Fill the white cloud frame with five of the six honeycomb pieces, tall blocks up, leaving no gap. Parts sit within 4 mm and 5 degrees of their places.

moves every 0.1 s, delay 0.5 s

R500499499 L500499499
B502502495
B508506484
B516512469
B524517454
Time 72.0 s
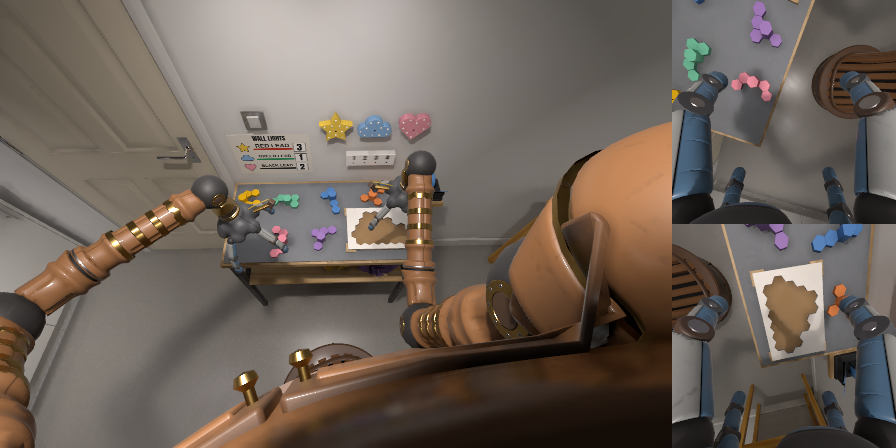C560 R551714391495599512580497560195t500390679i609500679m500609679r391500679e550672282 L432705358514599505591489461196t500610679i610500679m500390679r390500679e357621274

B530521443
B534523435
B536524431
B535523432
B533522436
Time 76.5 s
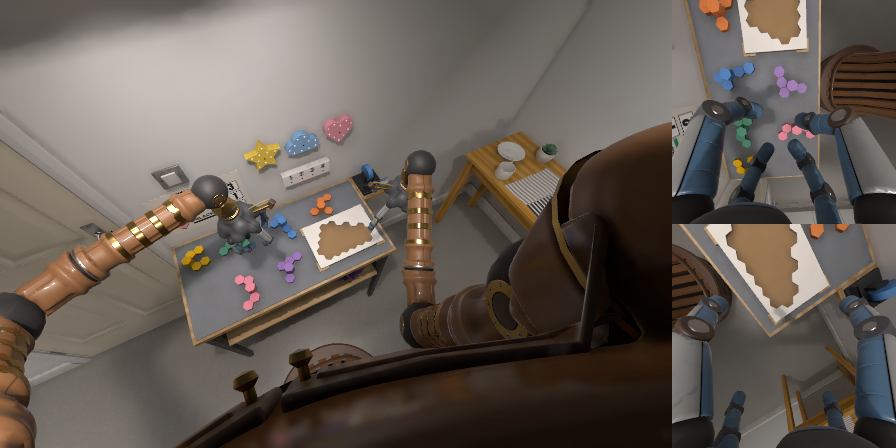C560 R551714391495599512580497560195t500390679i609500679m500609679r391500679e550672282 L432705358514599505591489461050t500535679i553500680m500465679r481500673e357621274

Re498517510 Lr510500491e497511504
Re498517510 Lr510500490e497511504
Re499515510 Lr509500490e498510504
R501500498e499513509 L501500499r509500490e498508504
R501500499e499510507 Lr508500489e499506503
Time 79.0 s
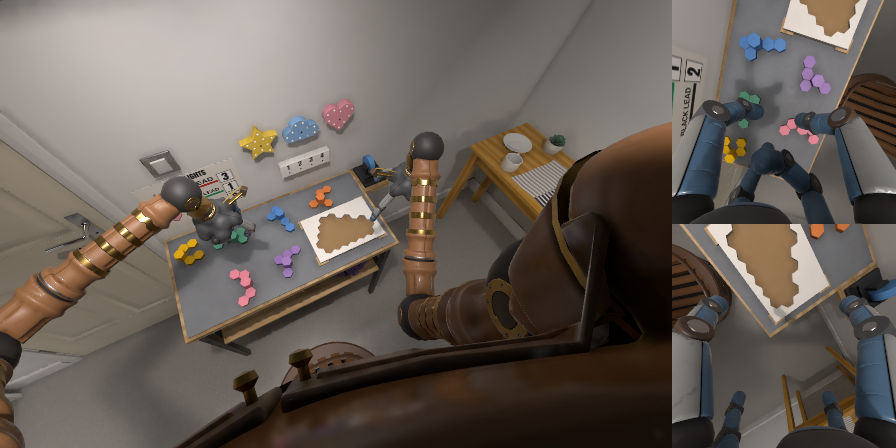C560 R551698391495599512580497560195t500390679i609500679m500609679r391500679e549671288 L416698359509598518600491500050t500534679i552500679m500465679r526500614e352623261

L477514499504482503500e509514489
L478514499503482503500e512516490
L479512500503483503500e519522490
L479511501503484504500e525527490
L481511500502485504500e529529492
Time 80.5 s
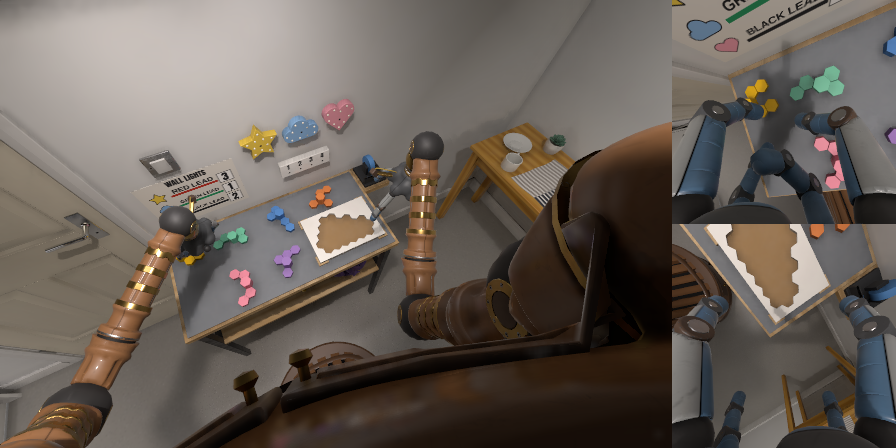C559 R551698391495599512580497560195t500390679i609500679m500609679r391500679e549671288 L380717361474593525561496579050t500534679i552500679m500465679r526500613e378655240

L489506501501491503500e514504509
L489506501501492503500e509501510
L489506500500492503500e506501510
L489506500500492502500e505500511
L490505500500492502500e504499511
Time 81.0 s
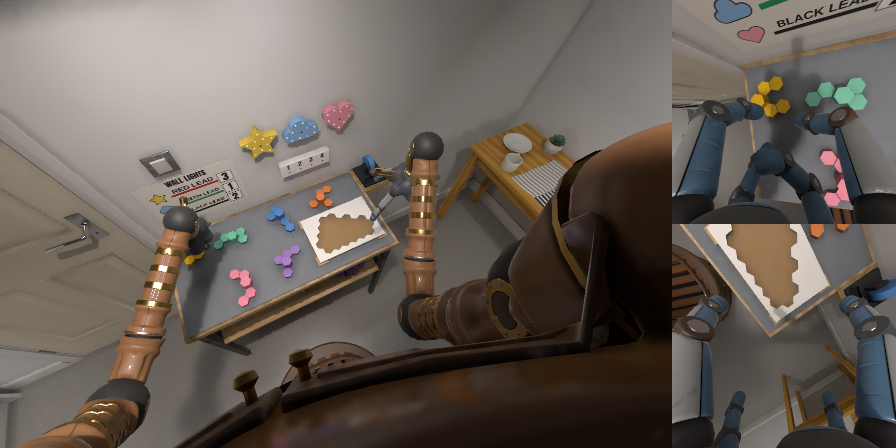C559 R551698391495599512580497560195t500390679i609500679m500609679r391500679e549671288 L373721361466592521545497589050t500534679i552500679m500465679r526500613e392662242

L490505500500491503500e503499511
L490506500501491502500e502499511
L489506500501492502500e501498511
L489506500500492502500e501496512
L489506501500492502500e502497514
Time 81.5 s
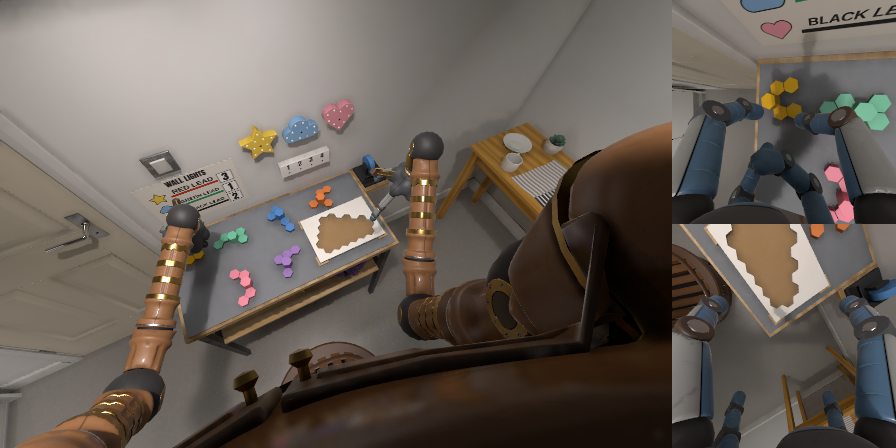C560 R551698391495599512580497560195t500390679i609500679m500609679r391500679e549671288 L366725362460590515530498595050t500534679i552500679m500465679r526500613e397663246

L489506501500492503500e508499515
L490507501500492502500e514501515
L491507501500492502500e518501516
L491508500500492502500e521501517
L491508500500493502500e521500517
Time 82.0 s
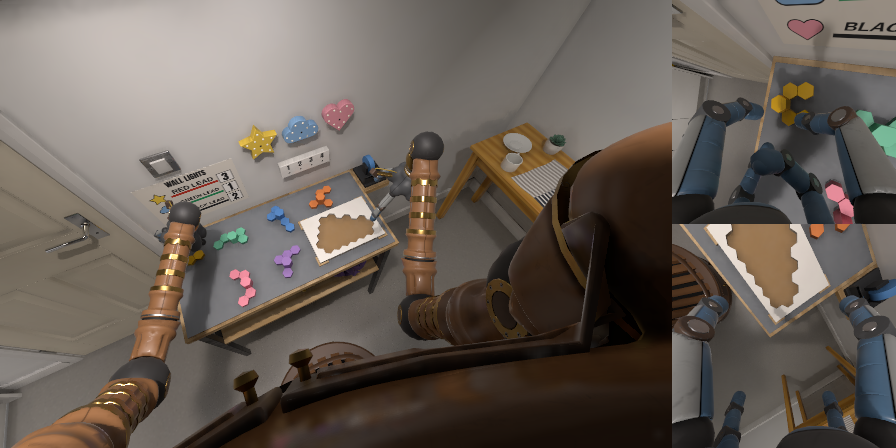C559 R551698391495599512580497560195t500390679i609500679m500609679r391500679e549671288 L360729362455589507514499599050t500534679i552500679m500465679r526500613e399663252

L491508501500494502500e519498518
L492509500500494502500e518497518
L493511500500495502500e519497518
L494513500500495502500e519496519
R500499499 L496513499500496502500e517496518
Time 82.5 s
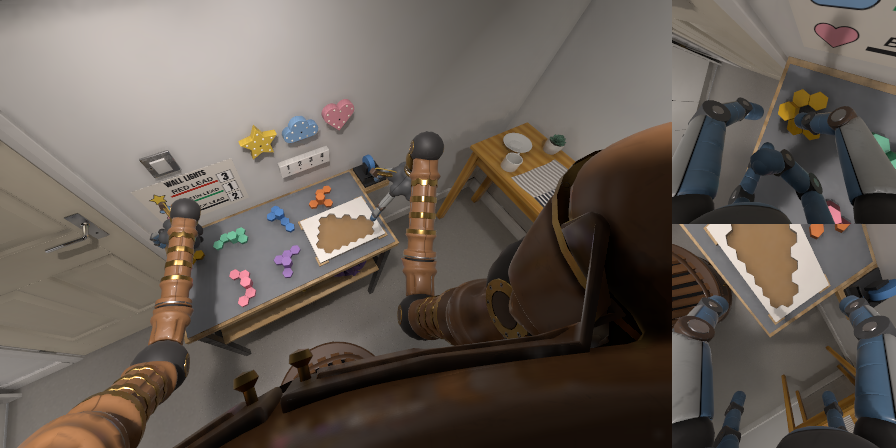C560 R551698391495599512580497560195t500390679i609500679m500609679r391500679e549671288 L354733363452588499498500600050t500534679i552500679m500465679r526500613e407663260

L498512499e513496514
L499509500e508497510
L500504499500500501500
hold
hold
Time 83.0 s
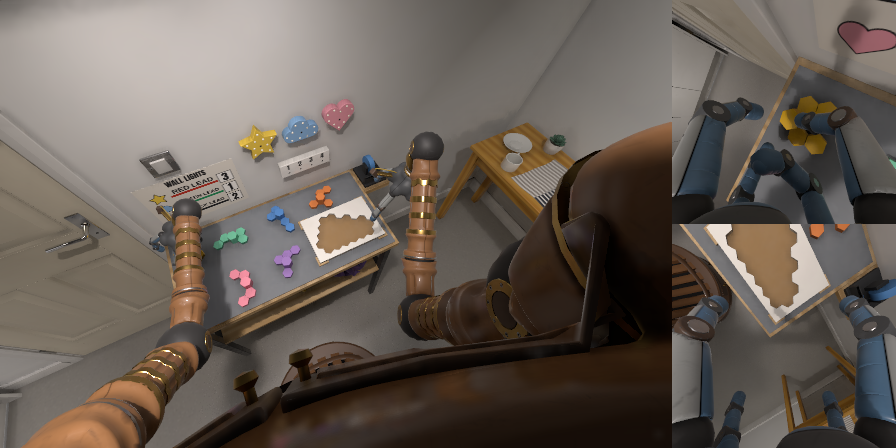C560 R551698391495599512580497560195t500390679i609500679m500609679r391500679e549671288 L349740363450586493488500599050t500534679i552500679m500465679r526500613e417662269

hold
hold
R500499499
Re499504505 Le499503502
Re499507506 Le499507501
hold
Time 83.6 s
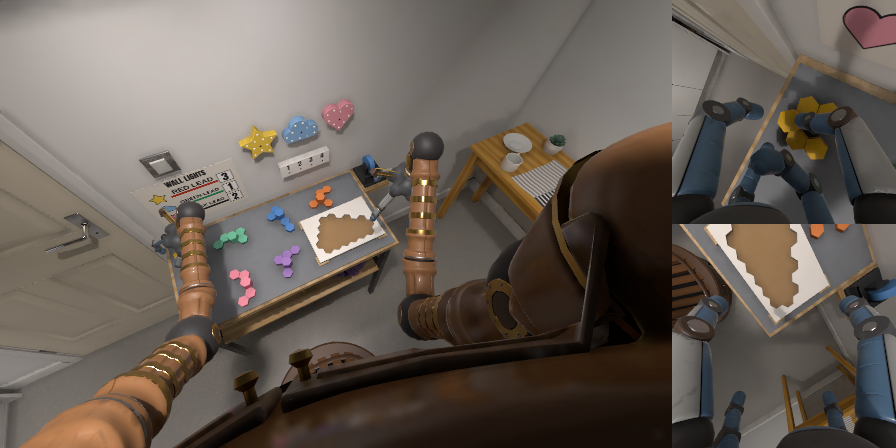C560 R551698391495599512580497560195t500390679i609500679m500609679r391500679e549671288 L349743363449586493487501599050t500534679i552500679m500465679r526500613e421661272

hold
hold
hold
L499494499
L497490500500500501500
L492492502500500503500
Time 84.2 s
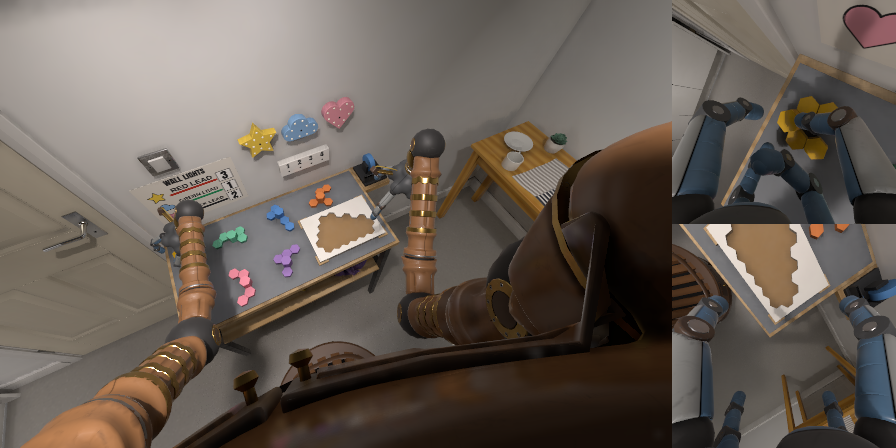C560 R551696391495599512580497560195t500390679i609500679m500609679r391500679e549671289 L349741363449586493487500599050t500534679i552500679m500465679r526500613e421662271

L489497503500500505500
L491504502500500504500e500498509
L496508500500500502500e504499508
L499506500e503498506
L500501500e501497504
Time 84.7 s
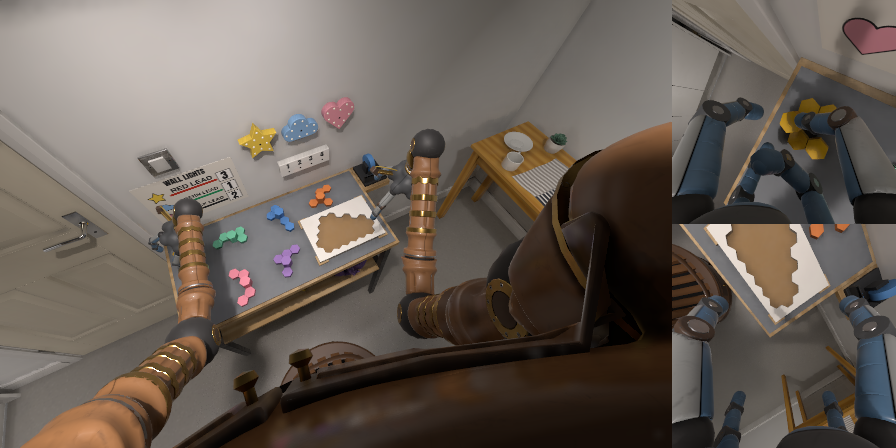C560 R551696391495599512580497560195t500390679i609500679m500609679r391500679e549671289 L348739363448585493487500599050t500534679i552500679m500465679r526500613e421661272

hold
hold
hold
hold
hold
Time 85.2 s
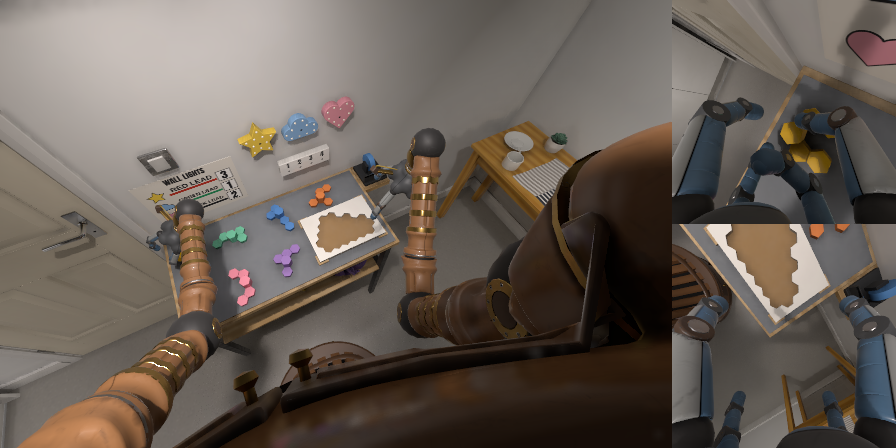C560 R551696391495599512580497560195t500390679i609500679m500609679r391500679e549671289 L345741365444583493487500599050t500534679i552500679m500465679r526500613e422660274

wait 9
Re504500502
hold
hold
Re505500502
hold
hold
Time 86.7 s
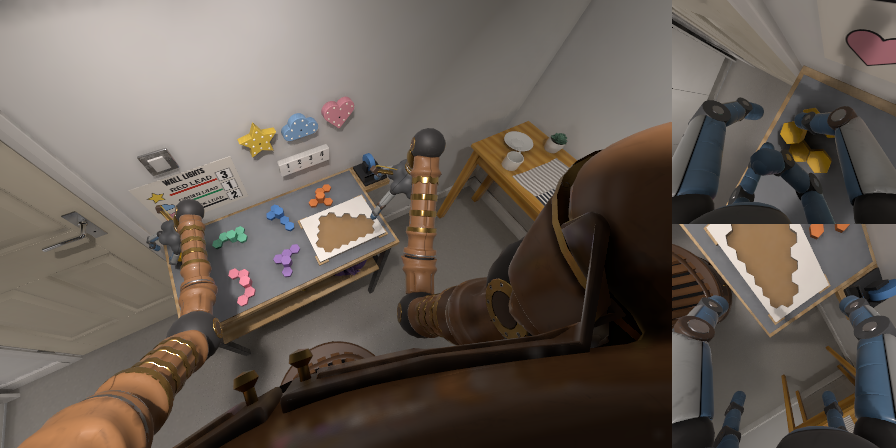C560 R551696391495599512580497560195t500390679i609500679m500609679r391500679e549671289 L345741365444582493487500599050t500534679i552500679m500465679r526500613e422660275

Re504500502
hold
hold
hold
hold
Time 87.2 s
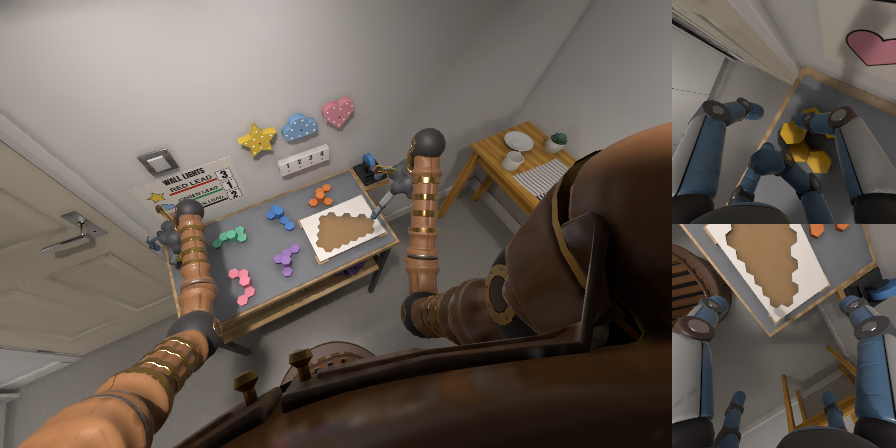C560 R551695391495599512580497560195t500390679i609500679m500609679r391500679e551671289 L345740365444582493487500599050t500534679i552500679m500465679r526500613e422660275

L500494498
L501490498
L501496498500500501500
L502504498
L501505499
hold
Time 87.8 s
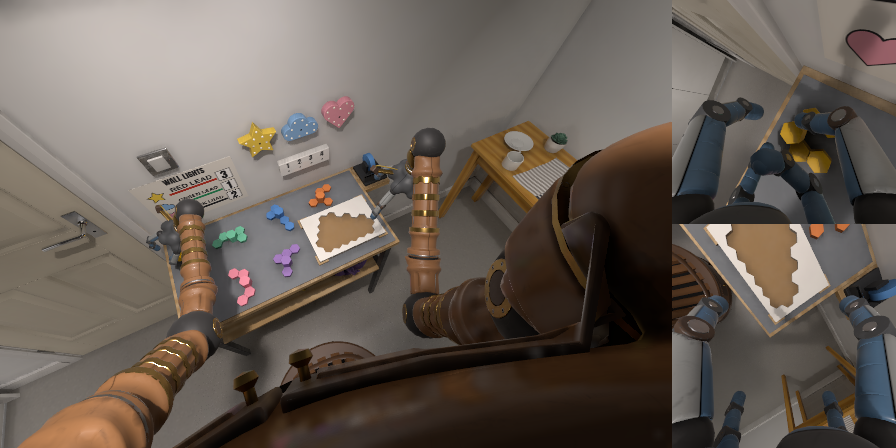C560 R551695391495599512580497560195t500390679i609500679m500609679r391500679e552671289 L345740365444582493487500599050t500534679i552500679m500465679r526500613e422660275

L500500499
hold
hold
hold
hold
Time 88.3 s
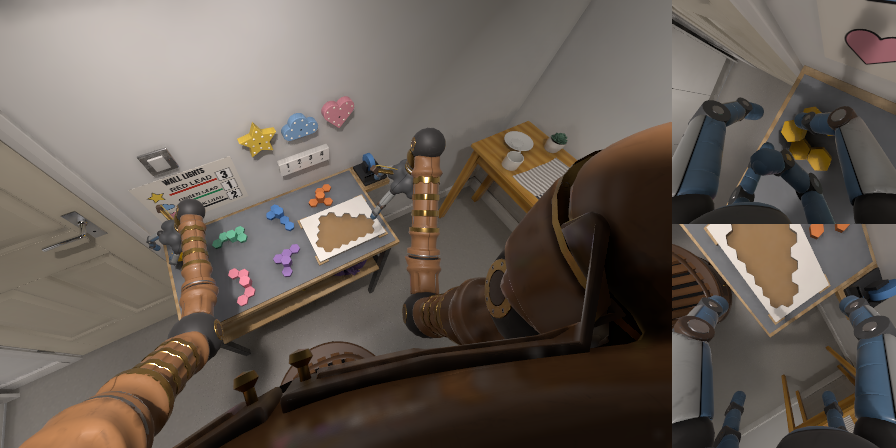C560 R551695391495599512580497560195t500390679i609500679m500609679r391500679e552671289 L345740364443582492487500599050t500534679i552500679m500465679r526500613e422660274

Re504500502
hold
hold
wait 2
L500497499
L499494499
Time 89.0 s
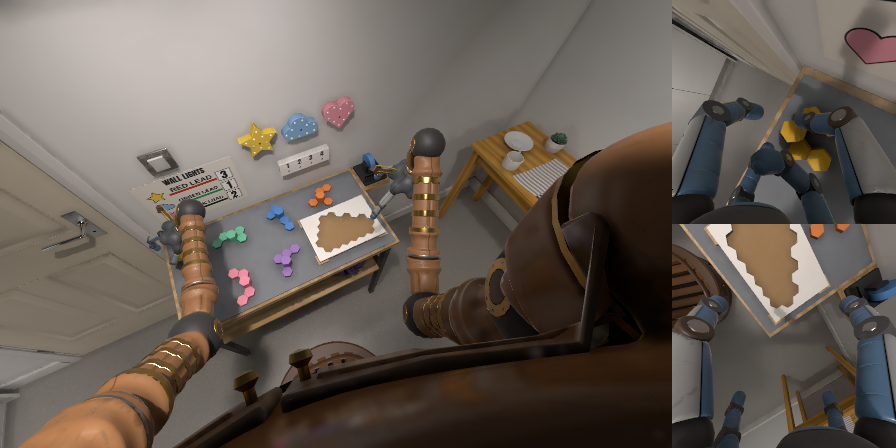C560 R551695391495599512580497560195t500390679i609500679m500609679r391500679e553671289 L345740364443582492487500599050t500534679i552500679m500465679r526500613e423660274

L498497499
L498503499
L498504500
L499502500
hold
hold
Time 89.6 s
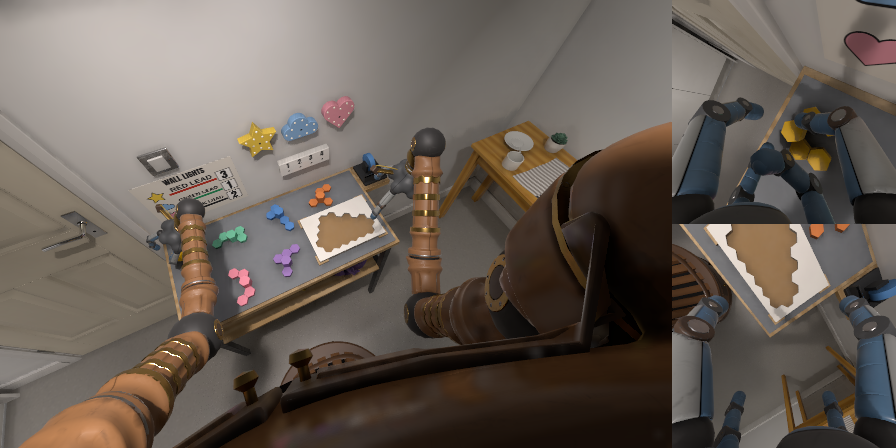C560 R551695391495599512580497560195t500390679i609500679m500609679r391500679e553671289 L345739365443582493487500599050t500534679i552500679m500465679r526500613e423661274

L501499498
hold
hold
hold
hold
